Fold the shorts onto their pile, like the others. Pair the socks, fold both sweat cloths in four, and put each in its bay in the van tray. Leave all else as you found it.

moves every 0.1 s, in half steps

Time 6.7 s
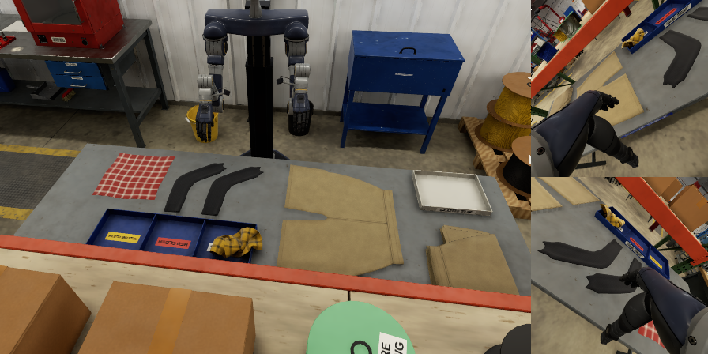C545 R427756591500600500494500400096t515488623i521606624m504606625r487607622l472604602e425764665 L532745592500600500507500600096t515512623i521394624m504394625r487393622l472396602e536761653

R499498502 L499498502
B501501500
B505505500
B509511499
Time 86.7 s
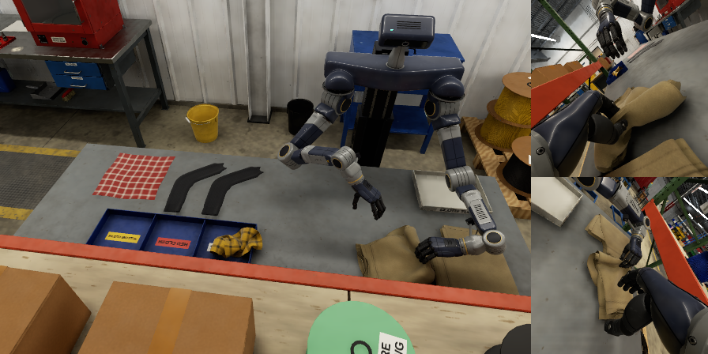C545 R590755464498599483589494455071t515504624i521590625m504590625r487590622l472592608e523744530 L640781430457590506589543486000t522453620i519436627m503442625r487448622l472446609e688746495

R573510494496484505500
R575512493494486505500
R581514492494484505500e535486452
R586518492494484505500e539484451
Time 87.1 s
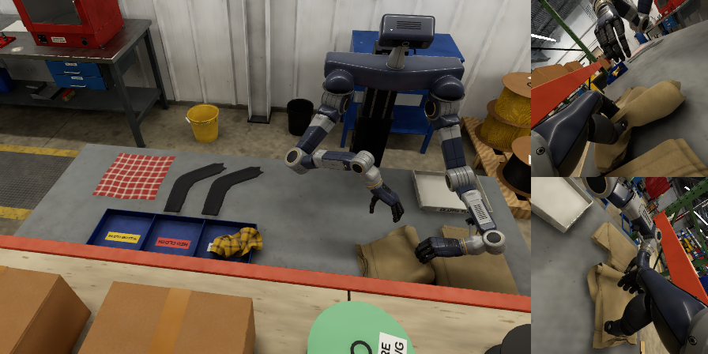C545 R607758462497598481594496466071t515504624i521590625m504590625r487591622l472592608e530741519 L640781430457590506589543486000t522453620i519436627m503442625r487448622l472446609e688746495

R586524492494484505500e546488455
R582526490493484504500
R576526491493484502500
R567528490493486502500
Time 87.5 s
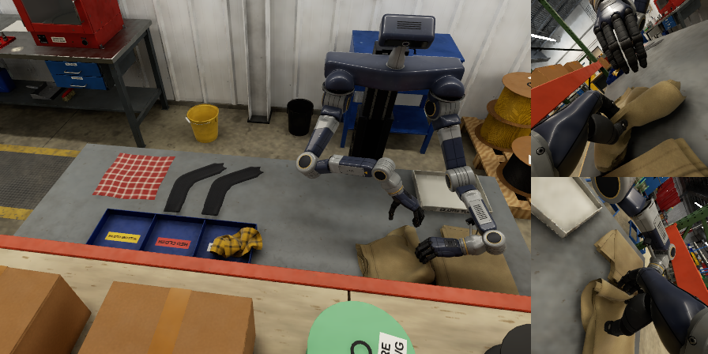C545 R628764459496597476598499479071t515504624i521590625m504590625r487591622l472592608e541739510 L640781430457590506589543486000t522453620i519436627m503442625r487447622l472446609e688746495

R553532488495490503500
R541538487498494501500
R528544489498496499500
R515548490
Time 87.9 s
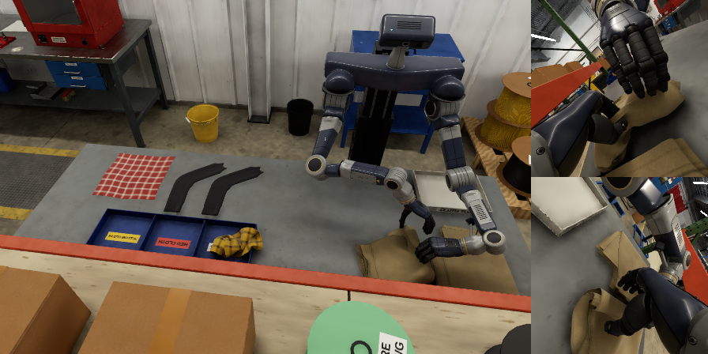C545 R638773455495596474599501485071t515504624i521590625m504590625r487591622l472592608e549740507 L640781430457590506589544486000t522453620i519436627m503442625r487447622l472446609e688746495

R507552490e508512507
R505554491
R502544494
R501530498
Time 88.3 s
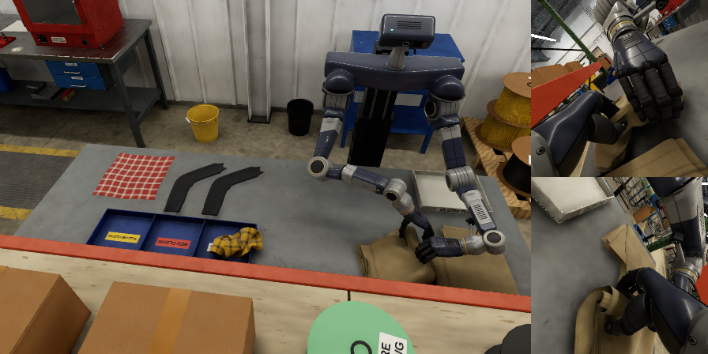C545 R639784453496596473599500485071t515504624i521590625m504590625r487591622l472592608e551743509 L640781430457590506589544486000t522453620i519436627m503442625r487447622l472446609e688746495

R500514500
hold
R499500504
Rt501500500
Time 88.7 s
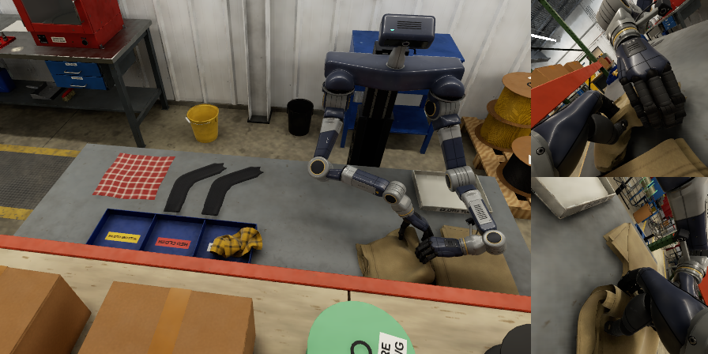C545 R639786453496596473599500485071t514503624i521590625m504590625r487591622l472592608e551744510 L640781430457590506589544486000t522453620i519436627m503442625r487447622l472446609e688746495

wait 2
R498498501
hold
R498500501
R497500503
hold
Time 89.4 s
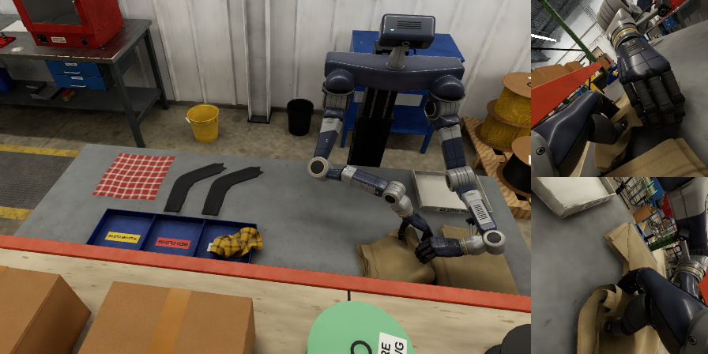C545 R639786453496596473599500485071t515504624i521590625m504590625r487591622l472592608e551744510 L640781430457590506589544486000t522453620i519436627m503442625r487447622l472446609e688746495

Rt501499500
hold
R499500502t500501500i500498500r500493500l500493501
R499504502t500512500i500493500m500497499
R498506501t500503500i500496500m500497500r500498500l500496500
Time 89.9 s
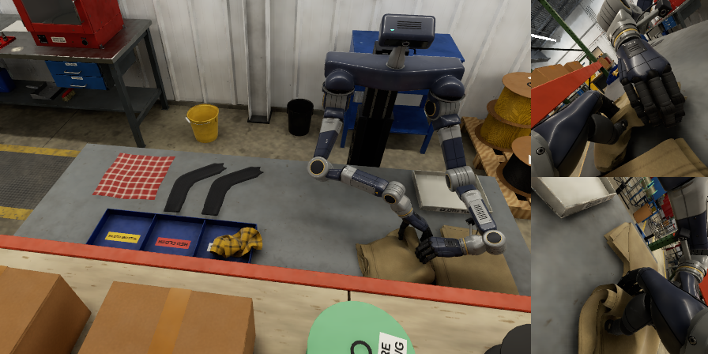C545 R639787453496596473599500485064t515508625i521586625m504588625r487585622l473586609e551744510 L640781430457590506589544486000t522453620i519436627m503442625r487447622l472446609e688746495

R498506501t500504500i500494500m500495500r500495500l500496500
R499504502t500509500i500494501m500488501r500495500l500495500
R499504504i500495500m500488500l500494500
Rt501504500i500495500m500495500r500495500l500495500
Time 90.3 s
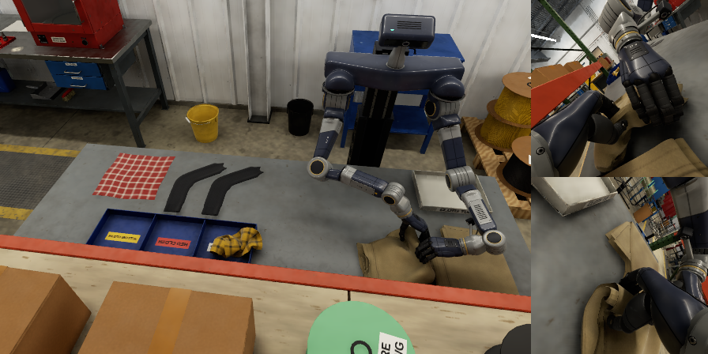C545 R639788453496596473599500485048t514515625i521579625m504577625r487580622l473580609e551745510 L640781430457590506589544486000t522453620i519436627m503442625r487448622l472446609e688746495

R499500502t501503500i500495500m500497500r500495500
Rt501504500i500498500m500498500r500493500l500495500
Rt502518497i500492499m500494499r500494500l500495500
Rt501505500i500495500m500495500r500495500l500495500
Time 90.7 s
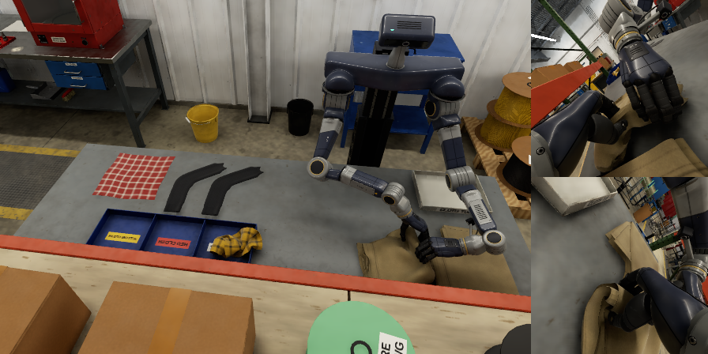C545 R639788453496596473599500485034t515524624i521573625m504573625r487572622l473574609e551745510 L640781430457590506589544486000t522453620i519436627m503442625r487448622l472446609e688746495

Rt500504500i500495500m500496500
Rt500507499i500496500m500497500r500495500l500496500
Rt502524493i500488497m500494498l500496500
Rt504535486i499482494m500490496r500495500l500495500
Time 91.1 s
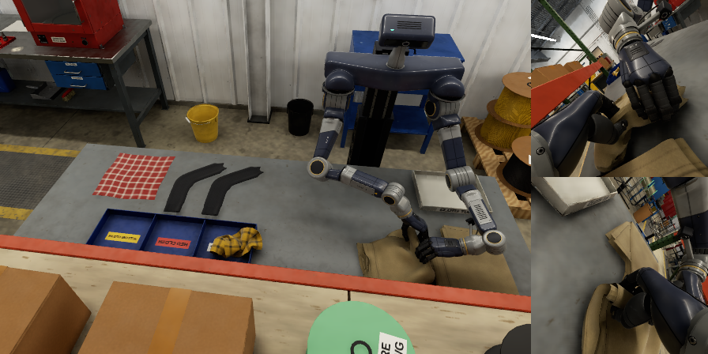C545 R639788453496596473599500485013t516538621i521563624m504567624r487567622l473570609e551745510 L640781430457590506589544486000t522453620i519436627m503442625r487448622l472446609e688746495

Rt504533484i499481493m501489496r500496500l500495500
Rt503523488i499485495m501491498r500495500l500495500
Rt503523488i500484495m500492499
Rt503524487i500482494m500492498r500497500l500497500
Rt503526486i500481493m500491497r500496500l500496500
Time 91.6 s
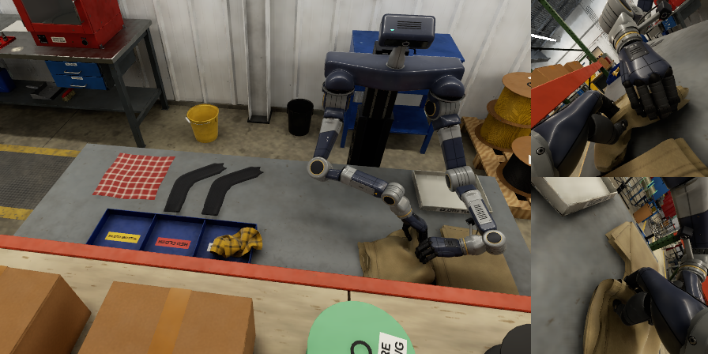C545 R639788453496596473599500485004t517543620i520562624m504561624r487562622l473564609e551745510 L640781430457590506589544486000t522453620i519436627m503442625r487448622l472446609e688746495

Ri500480493m501490497r500496500l500496500
Rt503527485i500479493r500496500
Ri499479492m500490496l500498500
Rt503529484i498478491m500489496r500497499l500498500
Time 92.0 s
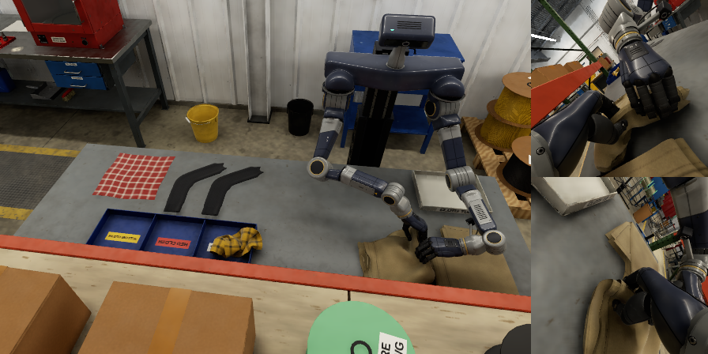C545 R639788453496596473599500485003t517543621i521561625m504560624r487559622l472560609e551745510 L640781430457590506589544486000t522453620i519436627m503442625r487448622l472446609e688746495

Rl500497500
Rr500497499
Rt504530483i503477491m501489496
hold
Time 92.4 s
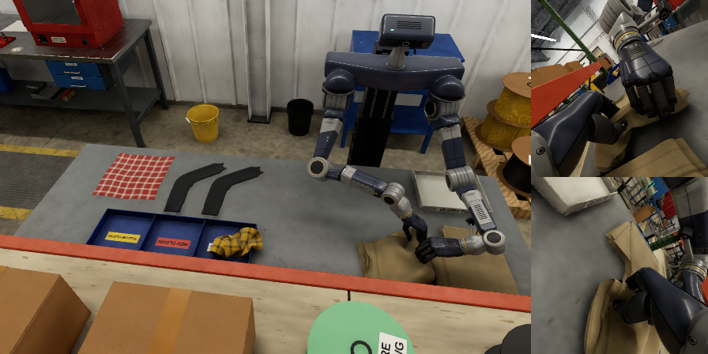C545 R639788453496596473599500485002t516543621i518562625m504559625r487557622l472558609e551745510 L640781430457590506589544486000t522453620i519436627m503442625r487448622l472446609e688746495

R493498508l500499500 L494500507501500498500
R485496514t503531482i499476490m500488495r501497500l500498500 L488500513501500496500e504506509
R479494521 L479500521500500494500
R474492524i500475490 L476502524498500493500
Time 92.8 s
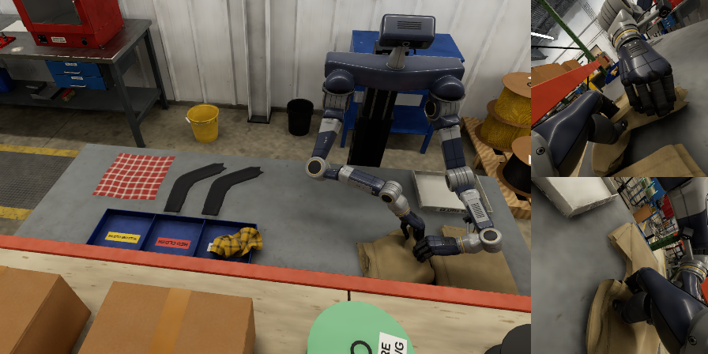C545 R637788454496596473599500485002t517543621i518562625m504558625r487556622l472557609e548746512 L639781432459591507590542486000t522453620i519436627m503442625r487448622l472446609e688748497

R472492525t504532482 L472502525498500493500
R474492524l500499500 L472502525500500494500
R474494526t503533481m501488495r500498499l500498500 L472502525500500492500
R474494526i499474489r500497499 L474502526498500493500
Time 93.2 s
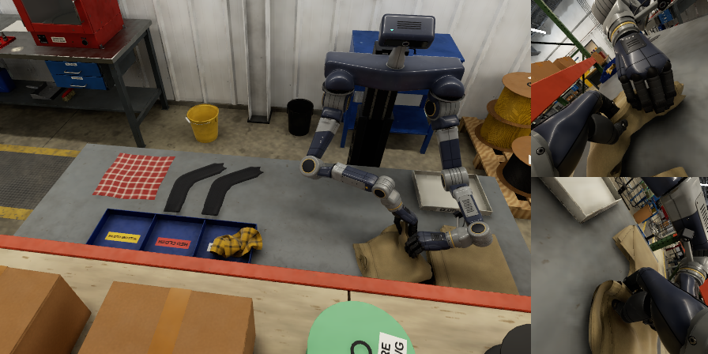C545 R630786460496596473599500485002t518543622i521562626m504558625r488555622l472556610e543749518 L632782438465593506592536486000t522453620i519436627m503442625r487448622l472446609e687752502

R477494522t503533480m501487494e478502517 L477500522498500493500
R480494519l501498499 L479500521500500494500
R484496512 L483500516
R491498510t502534480 L488502511499500498500
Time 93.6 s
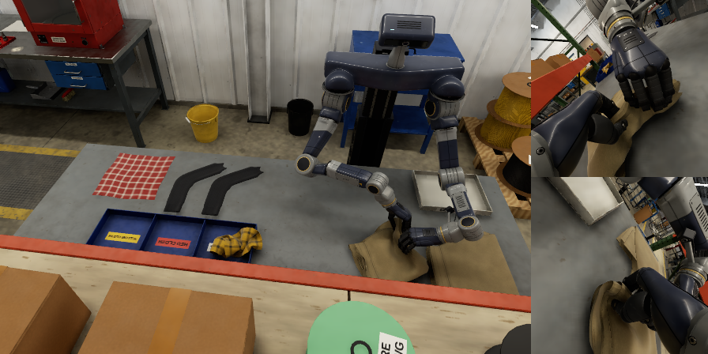C545 R626786464496596473599500485002t519543622i522561626m504558626r487554622l473555609e539750521 L628783442469595505594532486000t522453620i519436627m503442625r487448622l472446609e686755504

R496498507l500499500
Ri498474489
hold
Rm500487494r500497499
Ri499473488
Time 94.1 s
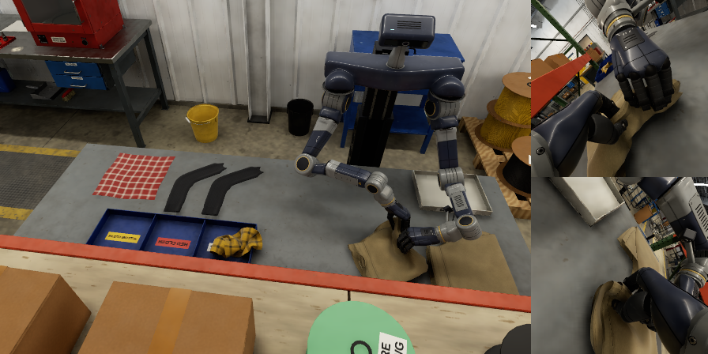C545 R625786465496596473599500485002t518543622i520561626m504558625r487554622l473555609e539750522 L627783442469595505594531486000t522453620i519436627m503442625r487448622l472446609e686755505

hold
Rt503535479l500498500 L497498503
Rm502487494 L497500503
hold
